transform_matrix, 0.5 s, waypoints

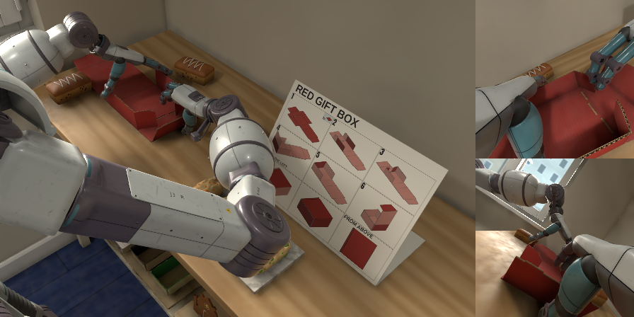R 642 105 51, 9 57 -82, 13 81 57, 87, tips 22 4 154, 30 112 155, 6 112 154. L 644 281 56, -8 -17 -98, -98 19 5, 119, tips -10 32 136, 38 -178 120, 7 -185 131. Base. Camera -119 -759 938, 56 46 -68, 64 -77 0
right matrix: -0.988 0.125 0.087 0.642 0.152 0.809 0.568 0.105 0.001 0.575 -0.818 0.051; gripper: 0.087; thumb: 0.022 0.004 0.154; index: 0.030 0.112 0.155; middle: 0.006 0.112 0.154
left matrix: -0.179 -0.981 -0.079 0.644 -0.968 0.190 -0.167 0.281 0.178 0.047 -0.983 0.056; gripper: 0.119; thumb: -0.010 0.032 0.136; index: 0.038 -0.178 0.120; middle: 0.007 -0.185 0.131
base: 0.000 0.000 0.000

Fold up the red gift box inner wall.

right matrix: -0.988 0.125 0.087 0.642 0.152 0.807 0.570 0.105 0.001 0.577 -0.817 0.050; gripper: 0.088; thumb: 0.021 0.003 0.153
left matrix: -0.178 -0.980 -0.088 0.641 -0.967 0.190 -0.167 0.281 0.180 0.056 -0.982 0.058; thumb: -0.012 0.029 0.136; index: 0.038 -0.177 0.119; middle: 0.004 -0.195 0.118
base: 0.000 0.000 0.001
